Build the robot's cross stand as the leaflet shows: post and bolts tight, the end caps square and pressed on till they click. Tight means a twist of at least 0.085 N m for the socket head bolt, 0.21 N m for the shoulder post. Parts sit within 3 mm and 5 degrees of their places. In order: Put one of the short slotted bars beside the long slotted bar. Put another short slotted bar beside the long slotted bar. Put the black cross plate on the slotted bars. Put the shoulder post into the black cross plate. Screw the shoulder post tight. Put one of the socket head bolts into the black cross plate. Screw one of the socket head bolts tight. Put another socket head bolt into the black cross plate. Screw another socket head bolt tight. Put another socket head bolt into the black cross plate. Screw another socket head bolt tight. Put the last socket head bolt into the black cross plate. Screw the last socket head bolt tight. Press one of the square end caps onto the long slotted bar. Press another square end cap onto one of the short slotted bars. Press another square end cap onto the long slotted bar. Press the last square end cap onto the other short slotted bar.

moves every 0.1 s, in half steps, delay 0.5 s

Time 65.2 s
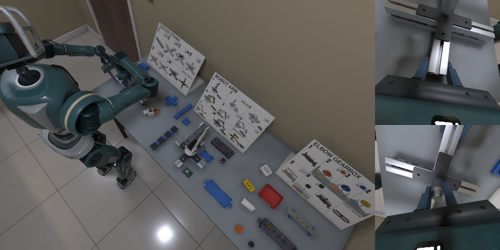C563 R418770457500600500525500597029e463702398 L397787475552567446428500431040e306720472

R500500500 L500500500500500500500
hold
hold
hold
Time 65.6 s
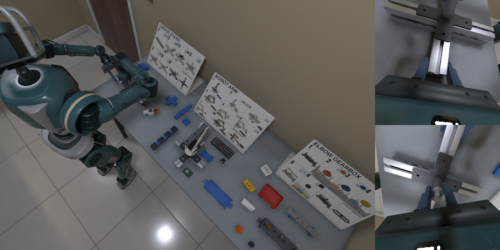C563 R418771457500600500524500597029e463703399 L397787475552567446428500431040e306720472

hold
hold
R502500500498550500500
R502500502498600500500
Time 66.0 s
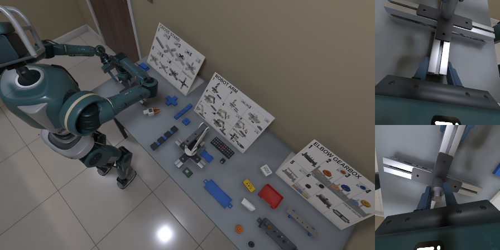C563 R417772457500600500524500597029e463703399 L397787475552567446428500431040e306720472

R502500502498624500500
R502500502498624500500
R502500502500626500500
R502500500500626500500
R502500502500626500500
R502500502500626502500
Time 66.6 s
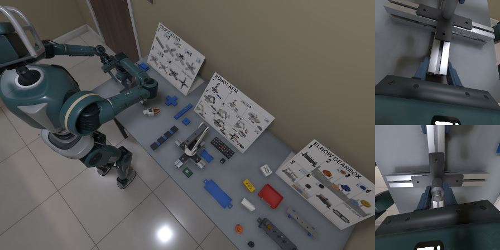C563 R418772457500600499564500577029e463704398 L397787475552567446428500431040e307720472

R502500502500626502500
R502500502500626502500
R504500502500626500500
R504500502500616500500
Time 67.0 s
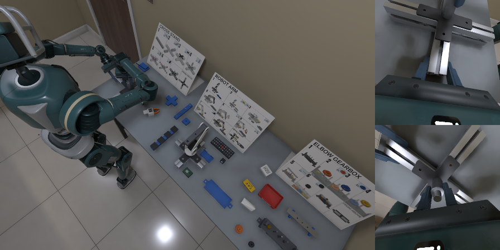C563 R418772457500600499600500498029e462708397 L397787475552567446428500431040e307720472

R504500502502576502500
hold
hold
hold
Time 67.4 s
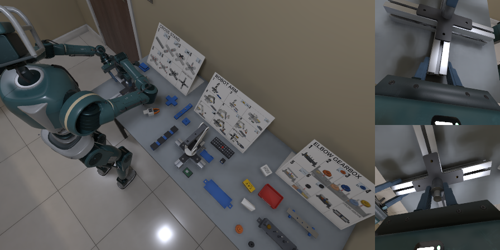C563 R418772457500600499561499421029e461712396 L397787475552567446428500431040e307720472

R500500500500500500500
hold
hold
hold
